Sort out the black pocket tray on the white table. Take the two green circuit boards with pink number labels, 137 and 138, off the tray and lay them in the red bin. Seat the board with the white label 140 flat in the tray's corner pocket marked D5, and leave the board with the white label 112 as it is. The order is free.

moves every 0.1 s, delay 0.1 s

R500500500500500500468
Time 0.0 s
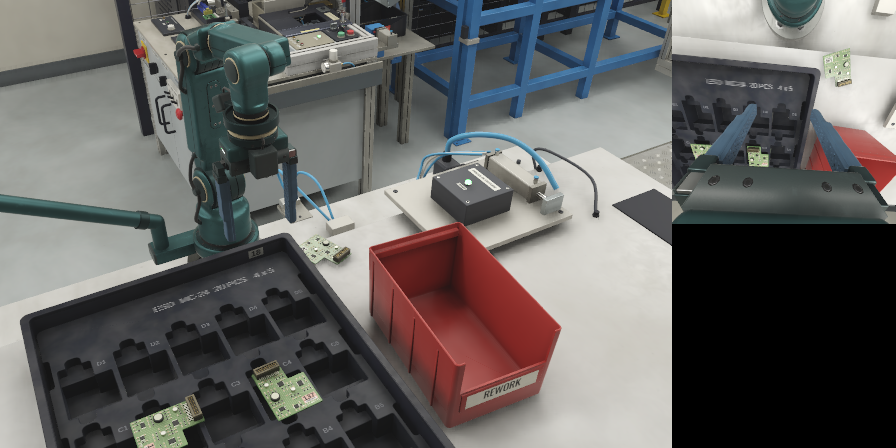C537 R479644435498600499587502550080

R500500495
R500500488499500499500
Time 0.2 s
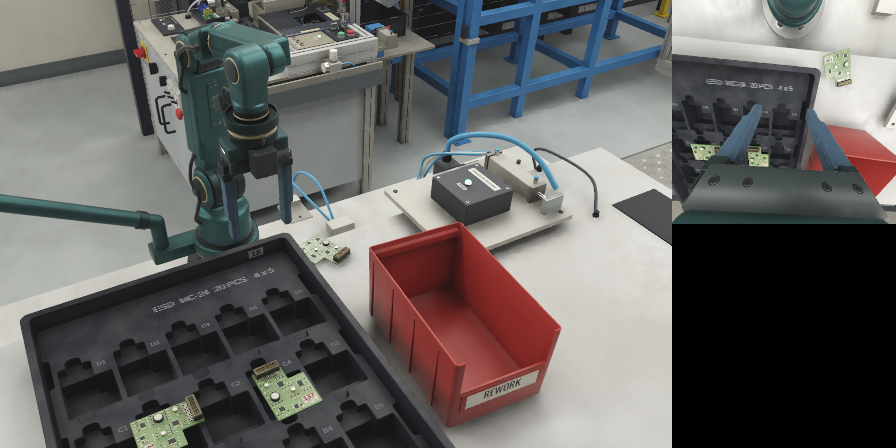C537 R479644435498600499587502550048

R501500475497500498500
R502500461494499497500
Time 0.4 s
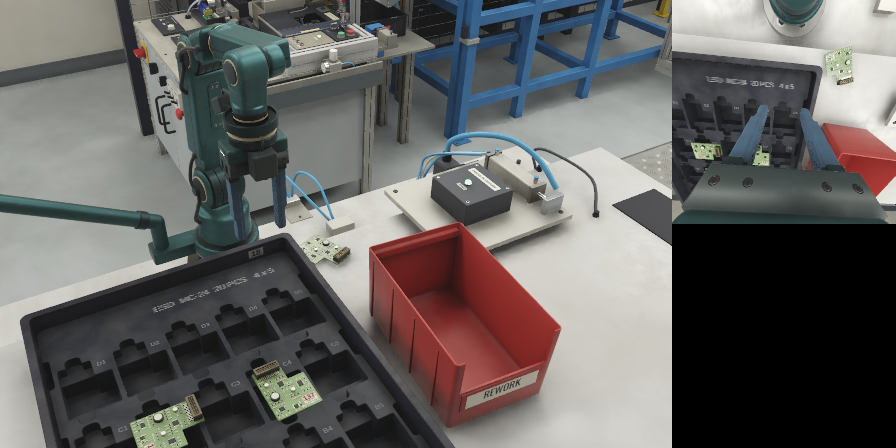C537 R479644432499600498587502550048

R503502449492499496500
R504505440489499494500
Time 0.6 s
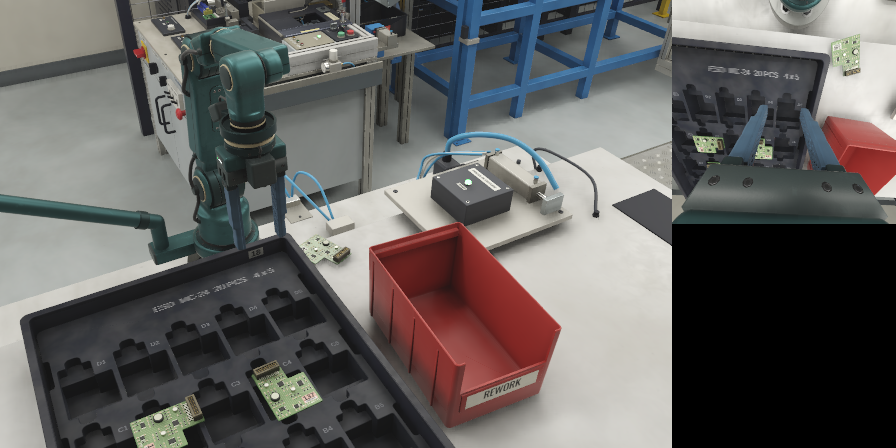C537 R480644425501600494586502550048

R504509436487499493500
R504514435486498493500
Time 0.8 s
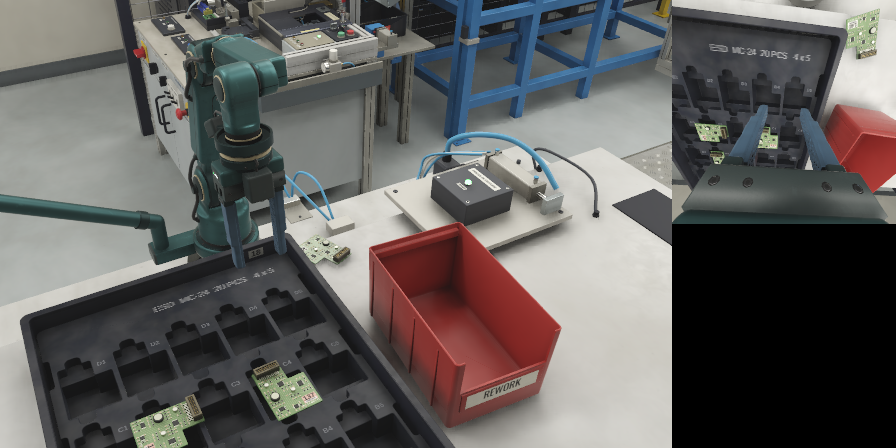C537 R480644418504599490586502550048

R503521439486498493500
R502527444487499494500
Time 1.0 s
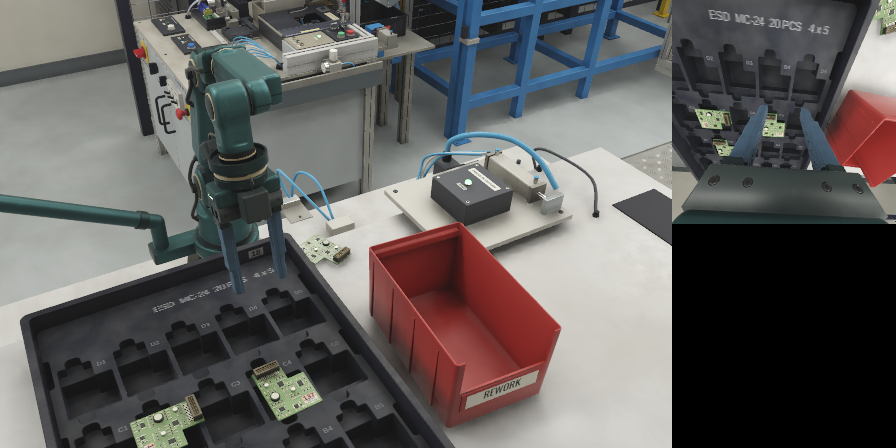C537 R481646408508598483586502551048

R502529455490499495500
R502526468493500497500
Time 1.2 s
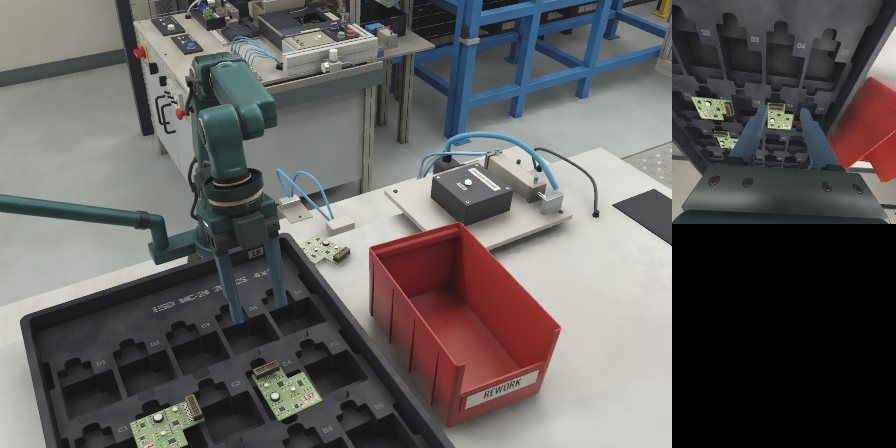C537 R481652397512596476586502552048

R501520481
hold
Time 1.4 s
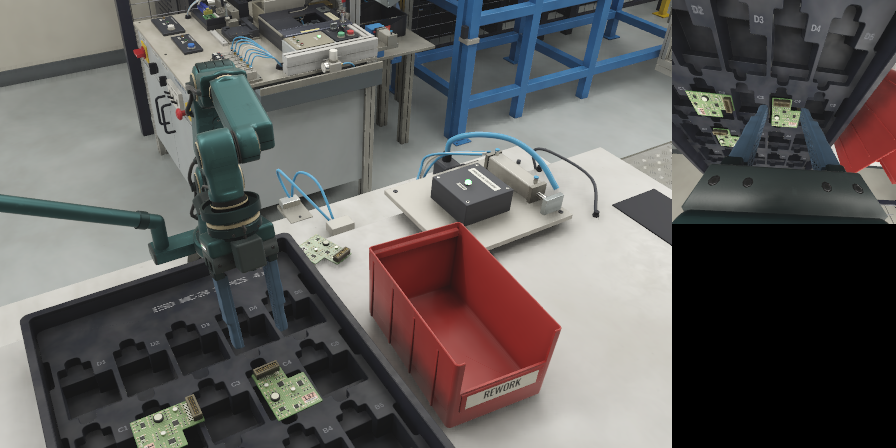C537 R482655394513596474586502552048

hold
R500501498499500500500
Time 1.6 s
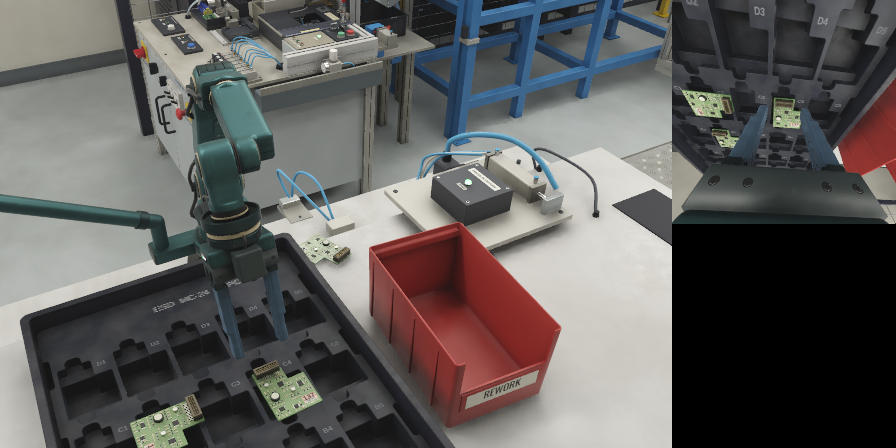C537 R482657393513595473586503552048

hold
R500500500
hold
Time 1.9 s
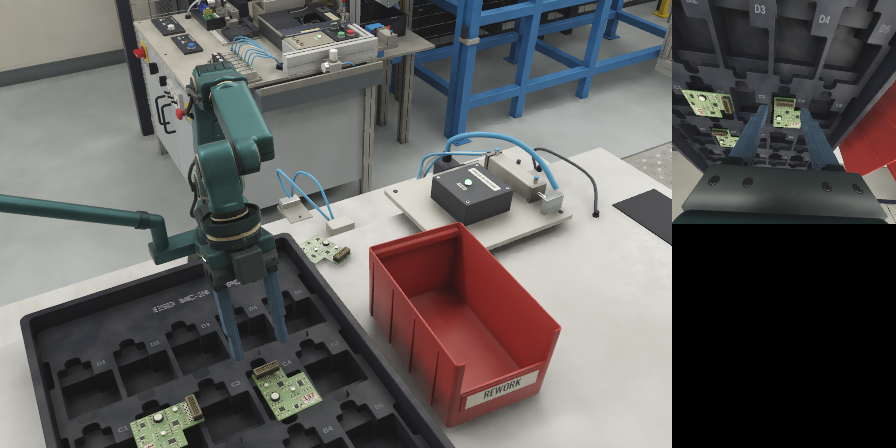C537 R482657392513595472586503552048

hold
R501503499
R502508498
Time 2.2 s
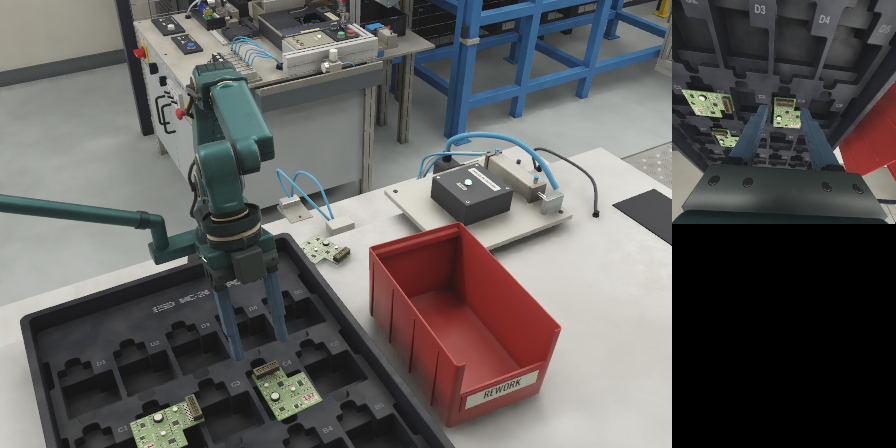C537 R482657392513595472586503552048

R503514497
R504518495
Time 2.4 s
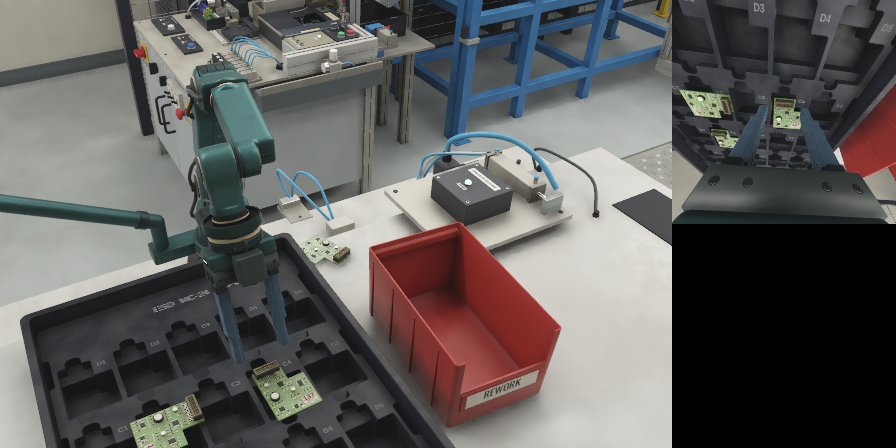C537 R482659392513595472586503552048

R504518495
R503516496
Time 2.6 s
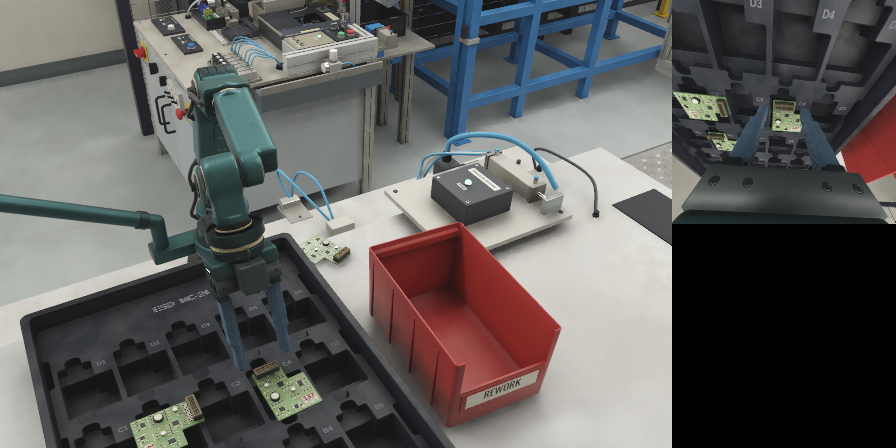C537 R483661391513595472586503552048

R502511497
hold
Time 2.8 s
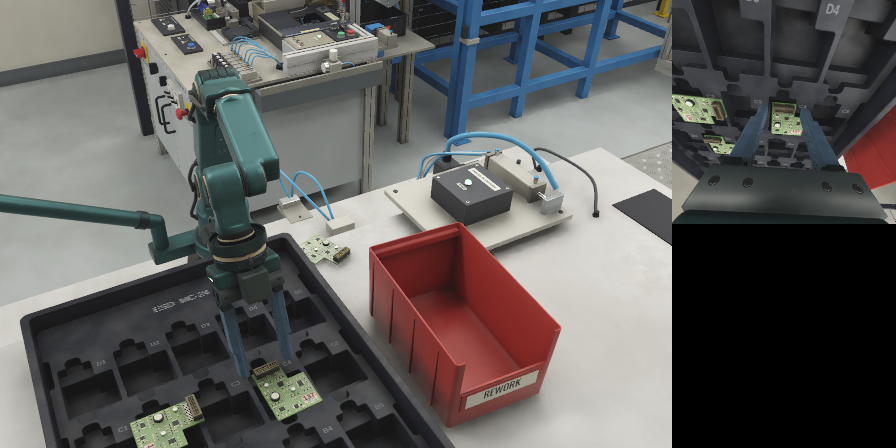C537 R483664391513595472586503552048

R501503499
R500501500500500500474
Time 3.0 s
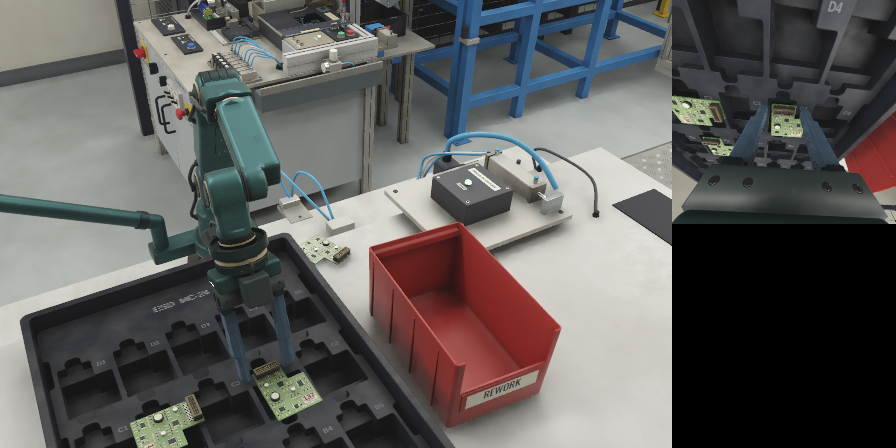C537 R483665390513595472586503552048

hold
R500500500
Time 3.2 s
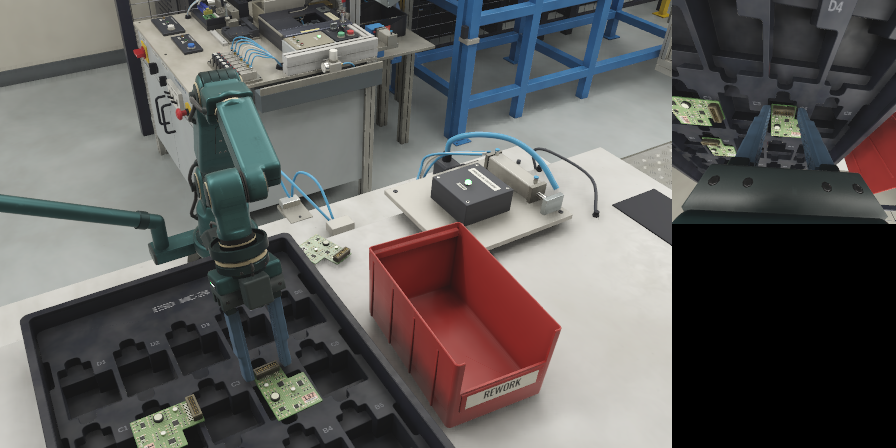C537 R483665390513595472586503552031

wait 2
R500500500500502500500
R501500501501505500500
R501499501503508501500
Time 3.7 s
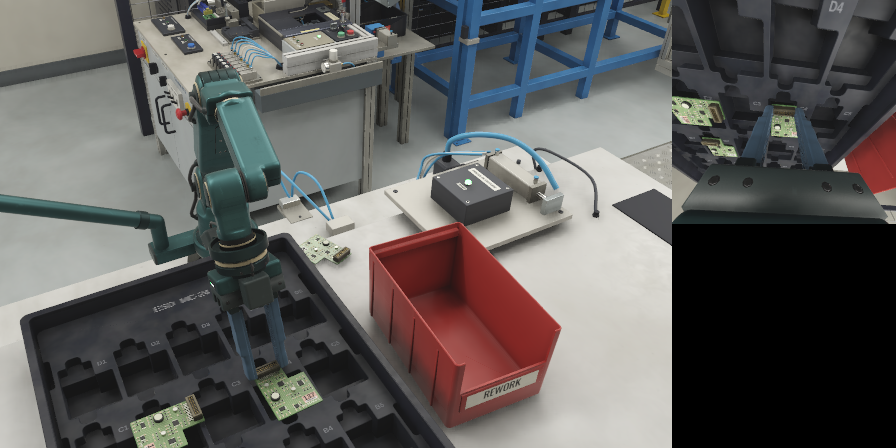C537 R483665390513595472586503552031

R501497502507511503500
R501495501510511505500
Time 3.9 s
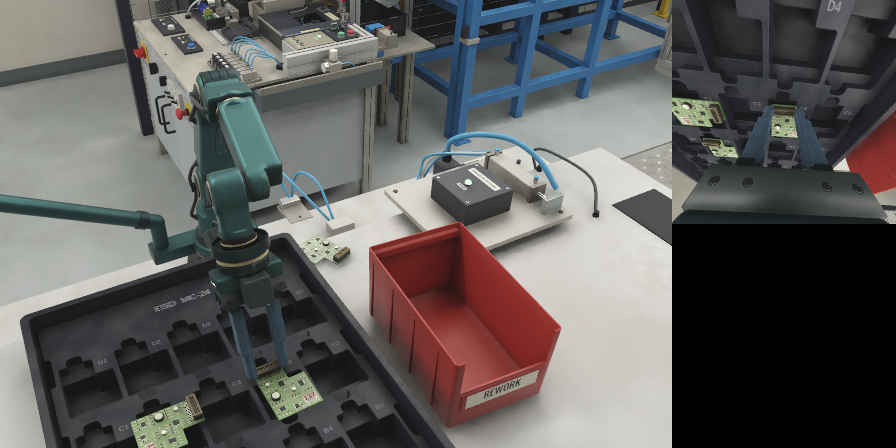C537 R484665390512596473587503548031

R501493500513510506500
R501492499514508506500
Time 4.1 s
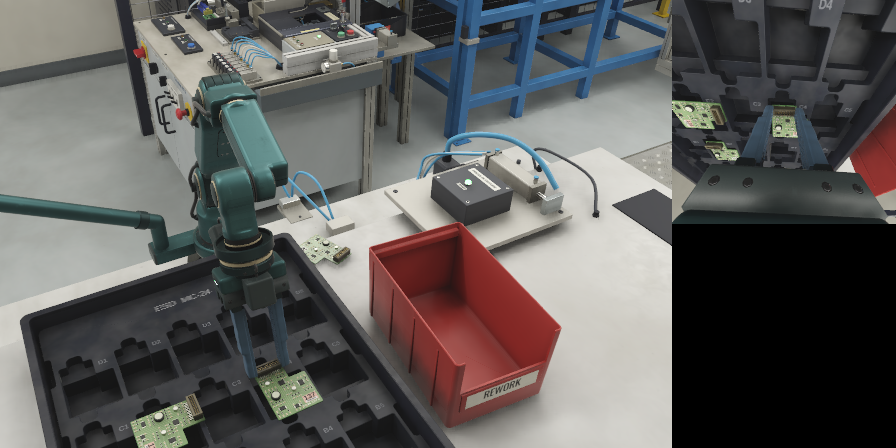C537 R484664390509597477589503545032

R501492498513505505500
R500492498512504505500
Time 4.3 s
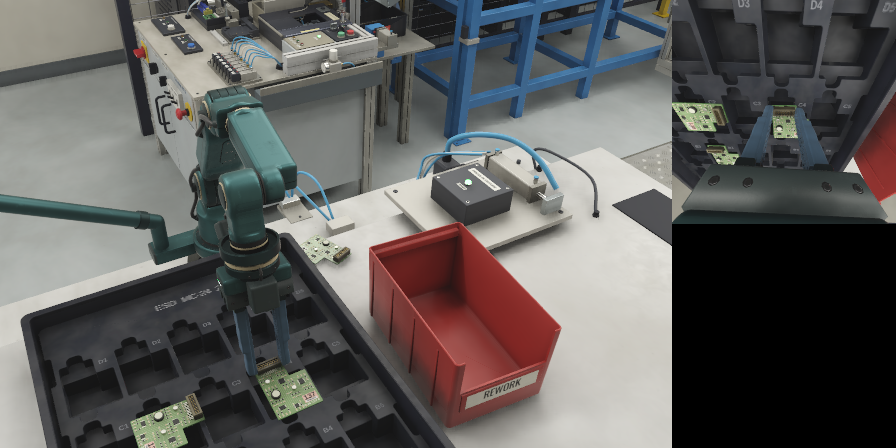C537 R484663390503599486591503542032

R500490499509503503500
R500487500
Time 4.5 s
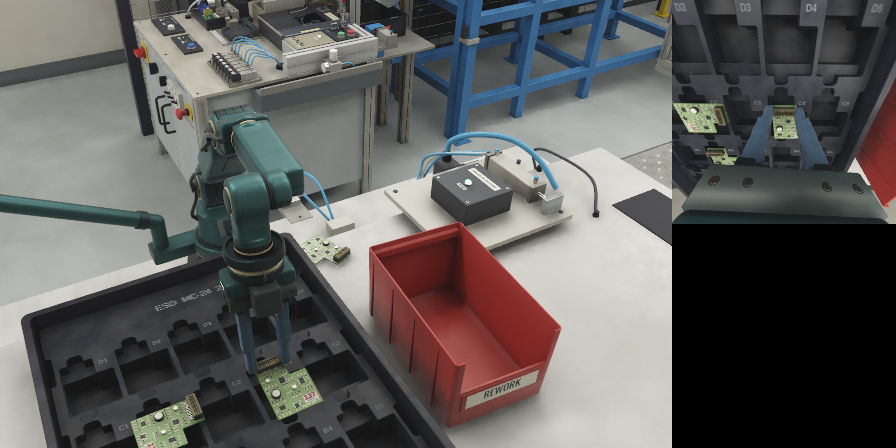C537 R484662390501600492591503541032

R500488500
hold
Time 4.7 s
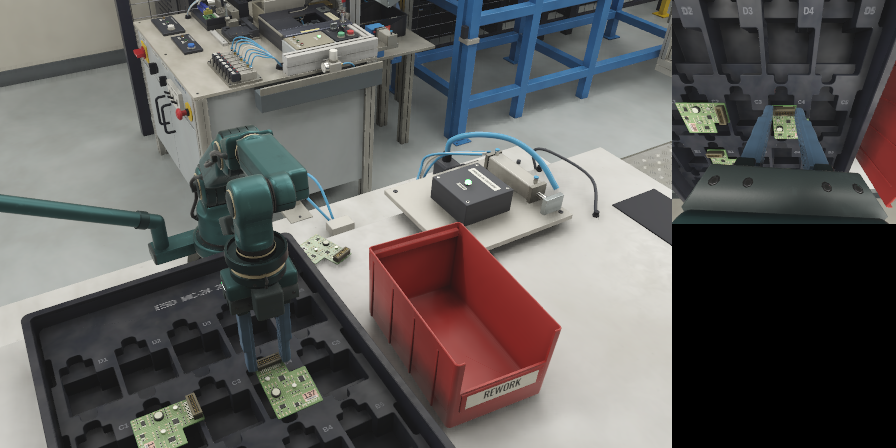C537 R484660389500600496592502540032

hold
hold
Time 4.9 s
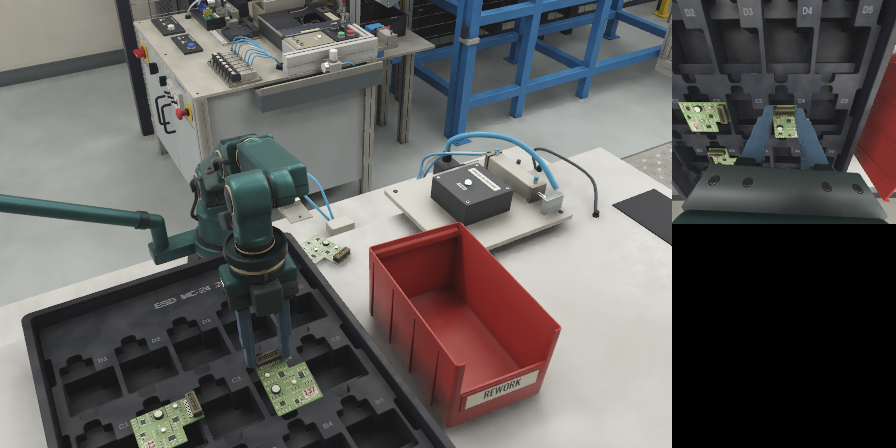C537 R484659389500600496592502540032

hold
hold
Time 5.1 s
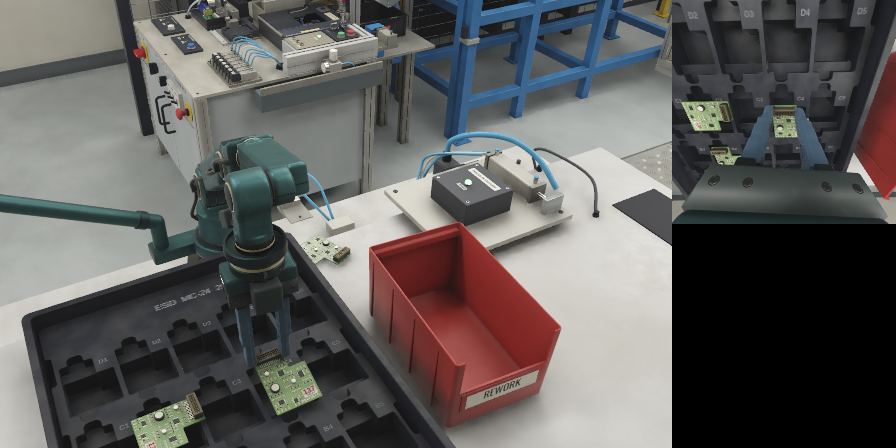C537 R484659389500600496592502539032

R506496502498499499500
R513490504496500498500
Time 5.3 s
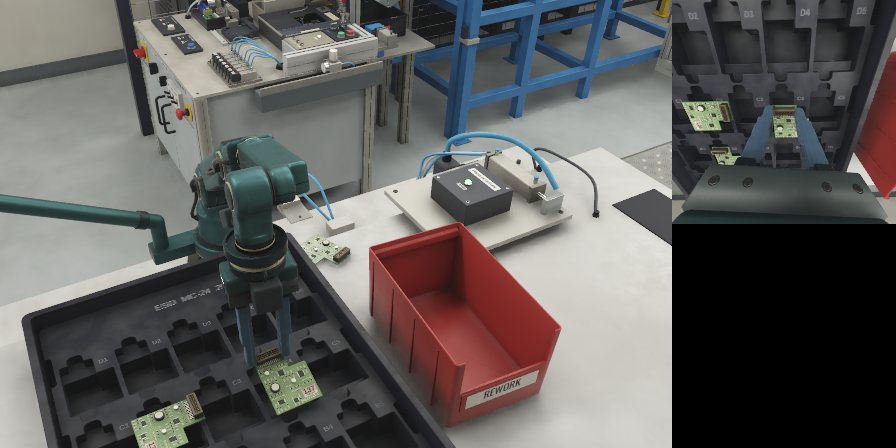C537 R484659389500600496592502539032

R524480507492500496500
R535473510489501494500
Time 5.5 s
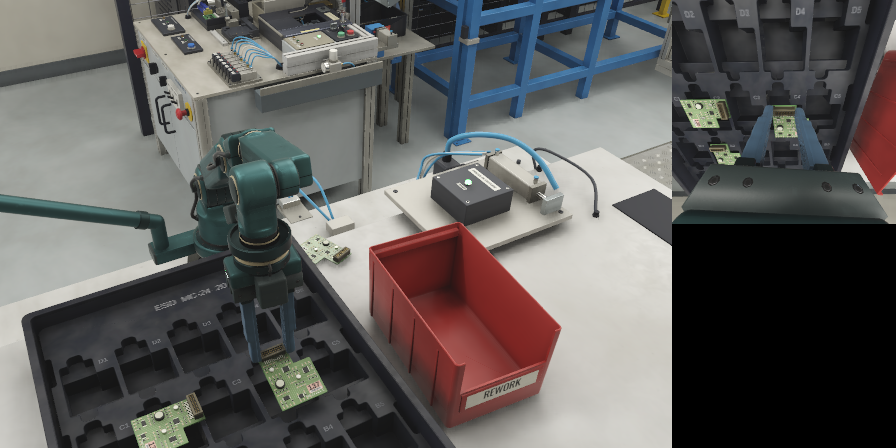C537 R486657390501600493592502539032

R544468513487501493500
R551467515486501492500
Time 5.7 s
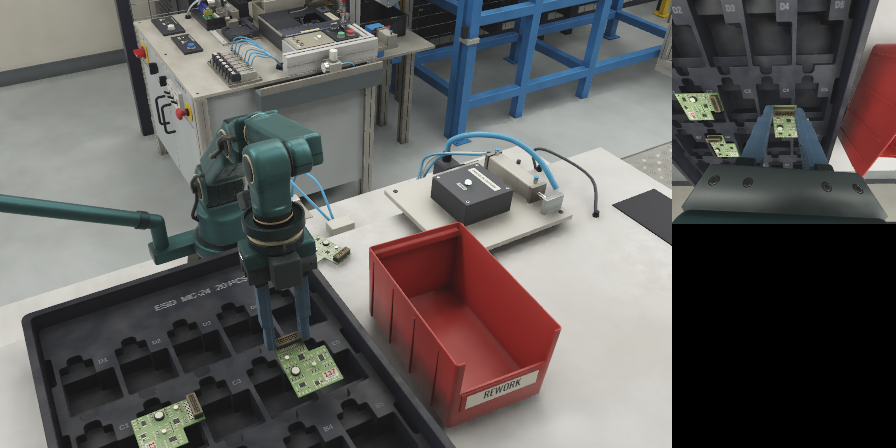C537 R494651392504599485592502538032

R556467516486501491500
R559469517487501490500
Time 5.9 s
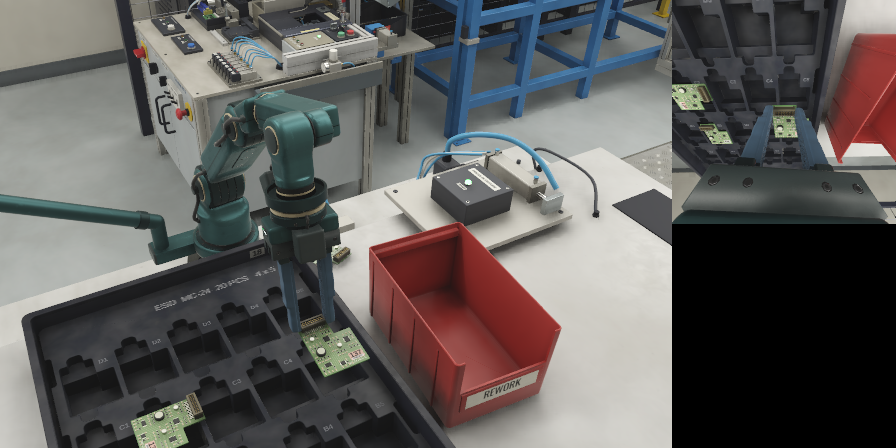C537 R503645395508597477593501538032

R562474519488501490500
R565479519489501490500
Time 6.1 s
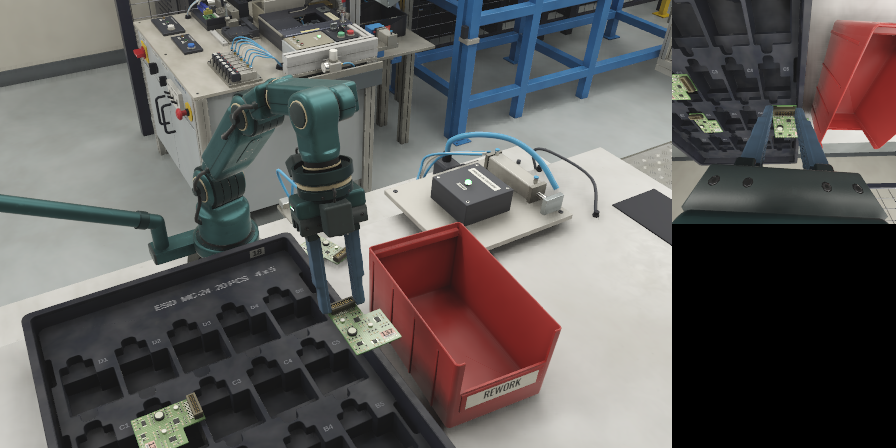C537 R512640398513595470593499537032

R566490519491501491500
R566503517493501492500
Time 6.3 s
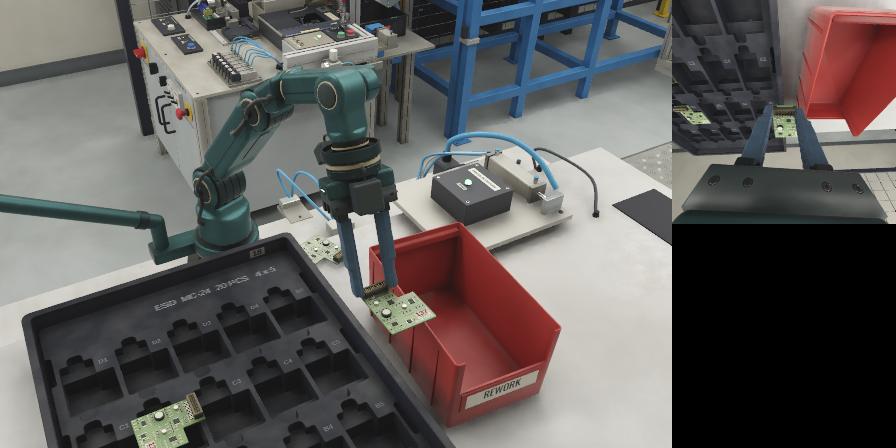C537 R522638401517592465593496536032

R560521513
R552537508499501498500
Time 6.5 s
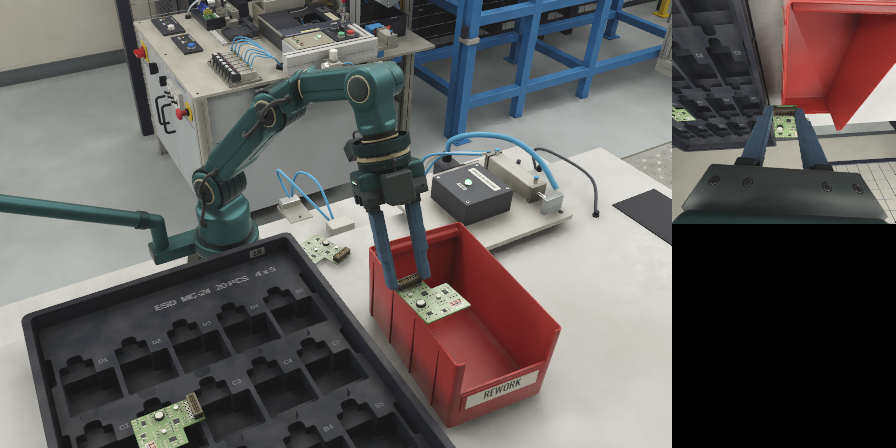C537 R530639403520591462593495536032

R539551503502502501500
R527559498505502504500
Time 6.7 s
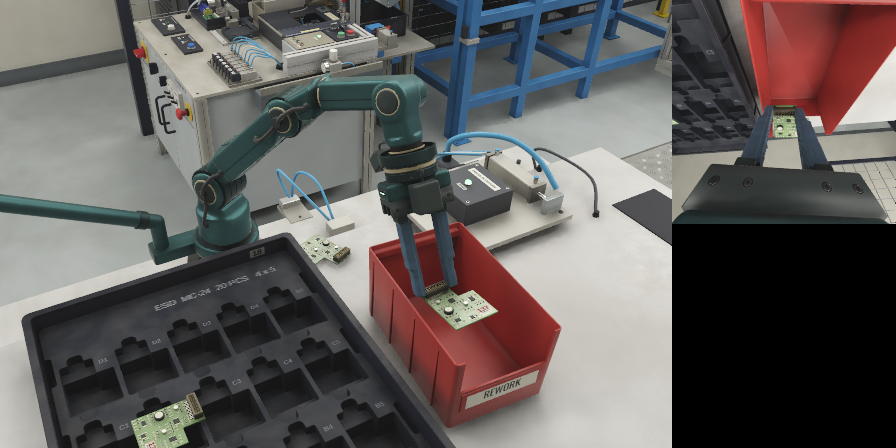C537 R538645404520590462593494535032

R515560496506502506500
R506557495507502507500
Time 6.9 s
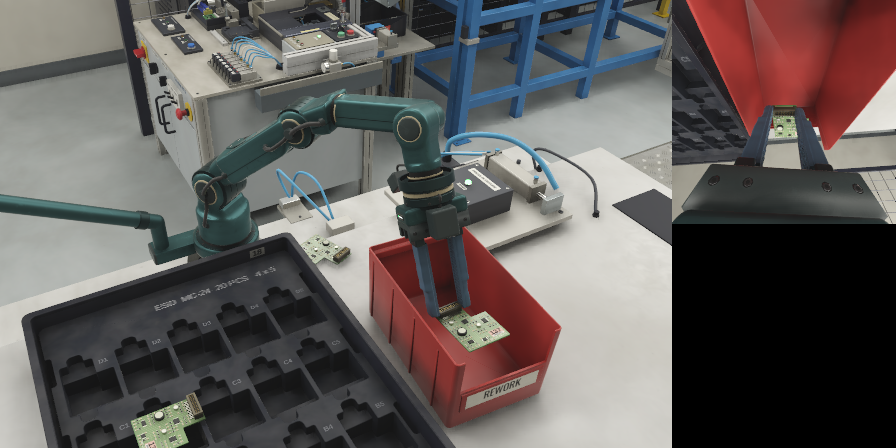C537 R542654404518592464594495534032

R501548495506502507500
R498539496506501506500
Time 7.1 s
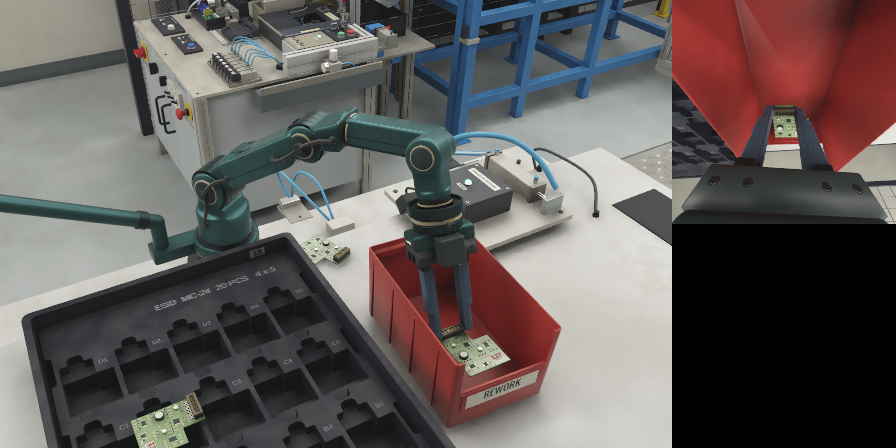C537 R543665403513594468595498532032

R498528498504501505500
R498520499503501504514
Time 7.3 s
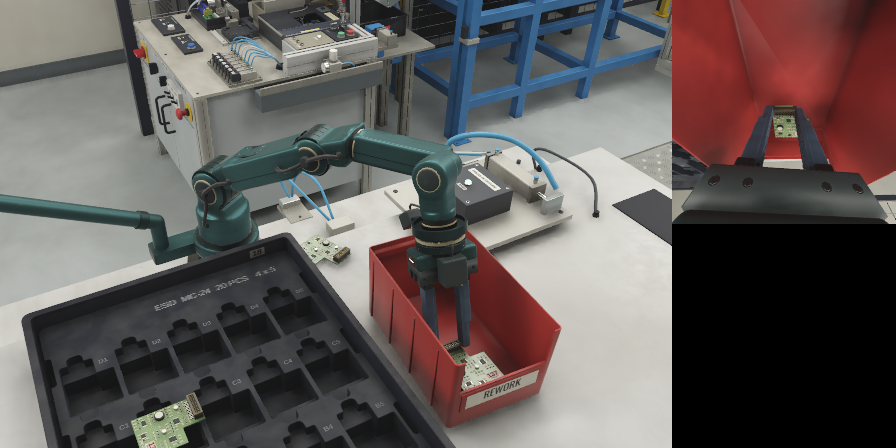C537 R543671402510595471595500532032

R498512499502501502508
hold
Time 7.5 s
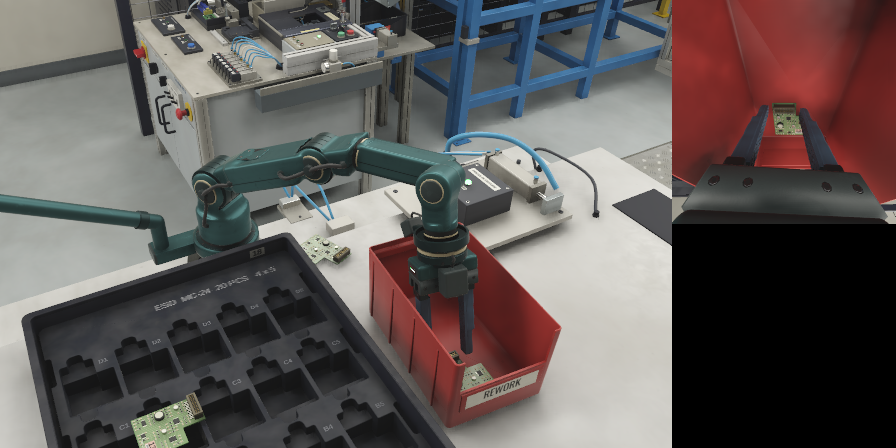C537 R543673402508596472595502532042

hold
hold
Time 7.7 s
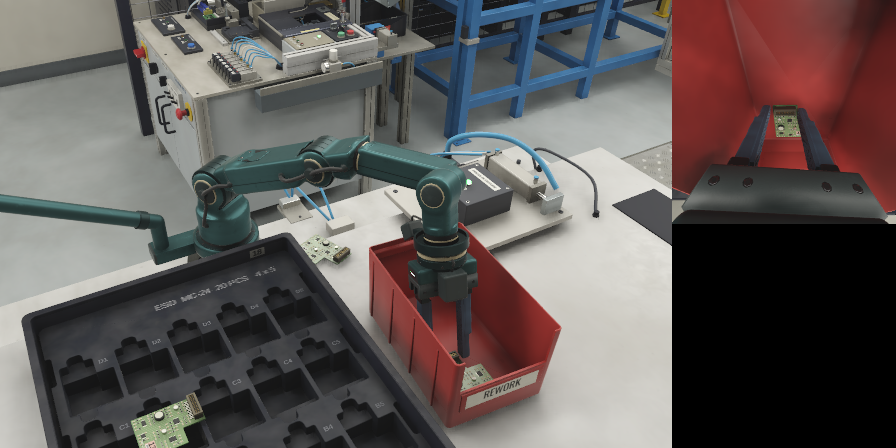C537 R543674402508596472595502531040

hold
R500494503
R499486507499499499500
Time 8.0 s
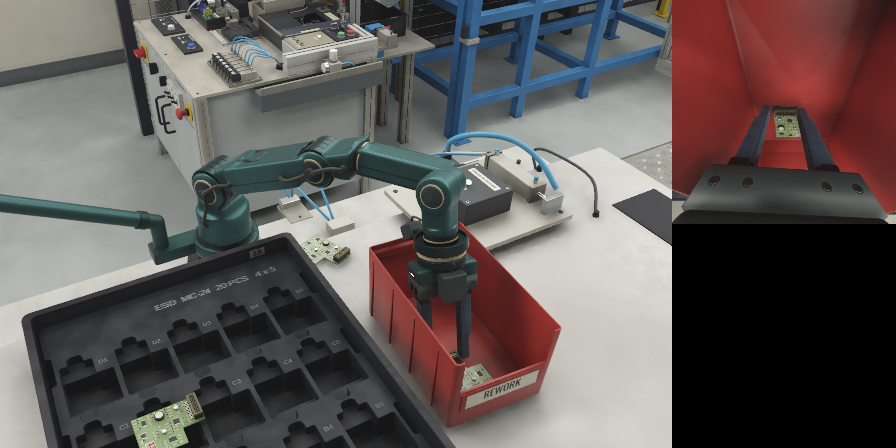C537 R543674402508596472595502531040

R499474511497499498500
R498463514496499497481
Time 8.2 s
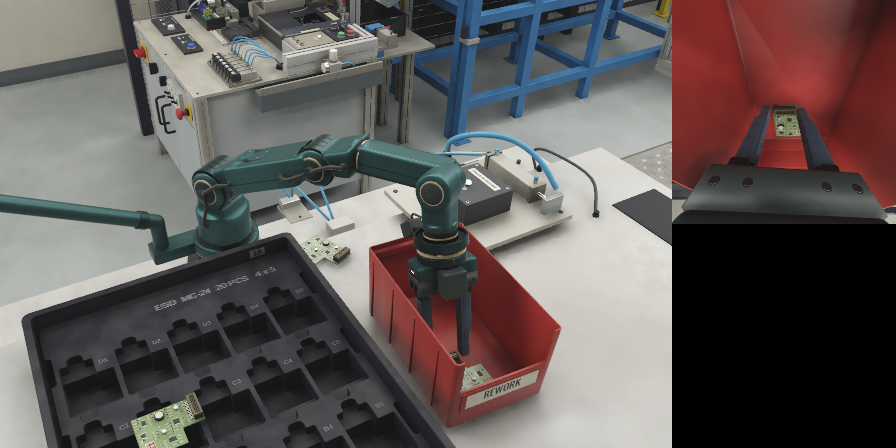C537 R543672403508596472595501532040

R496450515494499495500
R493440513492498494500
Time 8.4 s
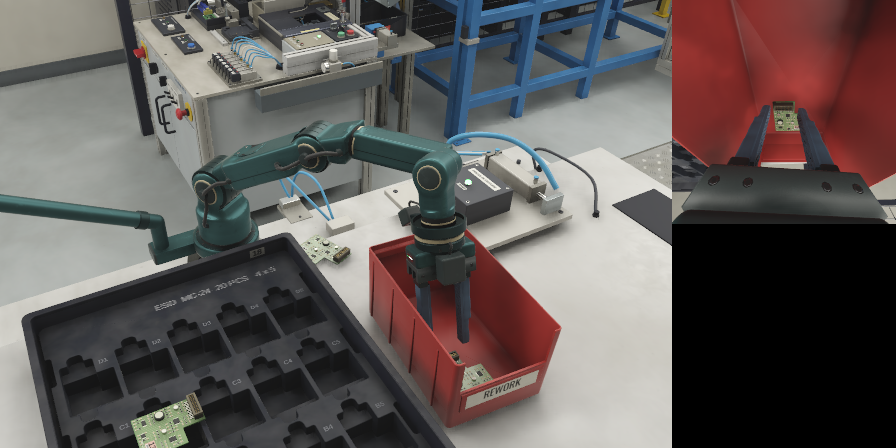C537 R542665405510595469595500532021

R487435506491497493500
R480436498492497493500
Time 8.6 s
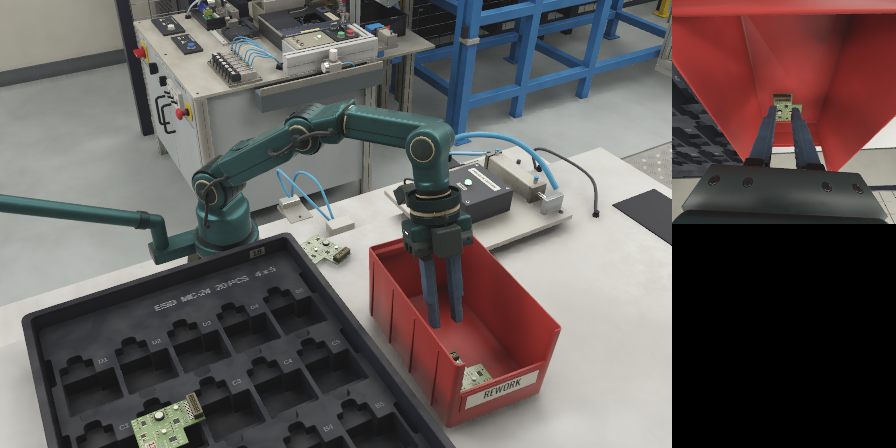C537 R541655407514593465594498533021

R467446487494497496500
R455459478496496498500
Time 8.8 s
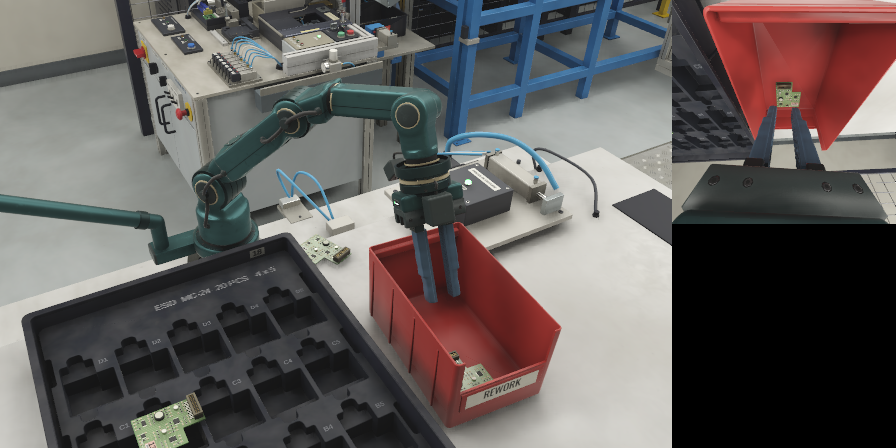C537 R538645407518590461594496535021

R445475473499496501500
R438489471501496503500
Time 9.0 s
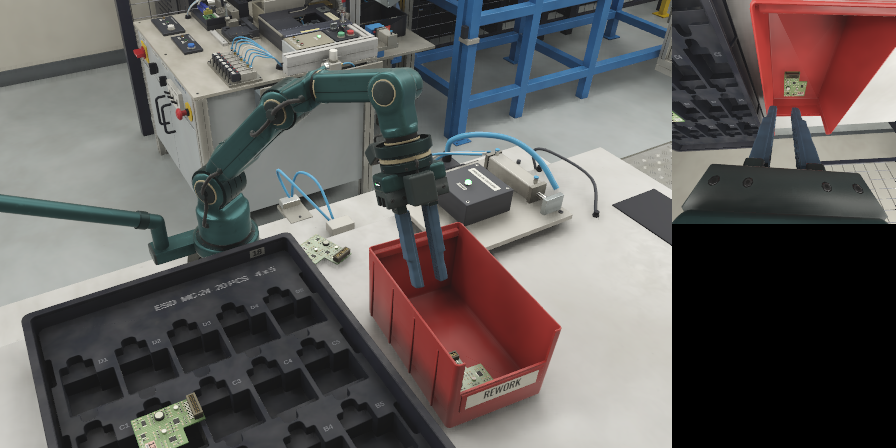C537 R531638403520589460593496537021

R435501472503497505500
R433509474504497505500
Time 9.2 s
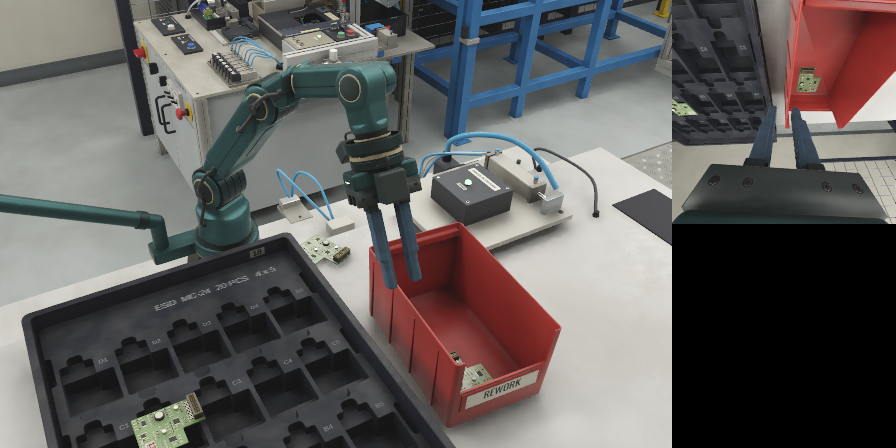C537 R521637399520590461592497539021

R433514475504497506500
R434517475504497506500
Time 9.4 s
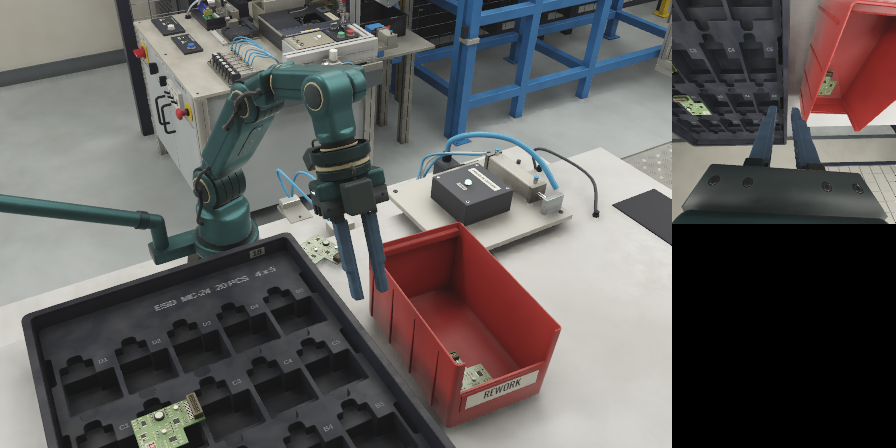C537 R510638394518591464591498541021

R434519475505497505500
R434521475505497505500
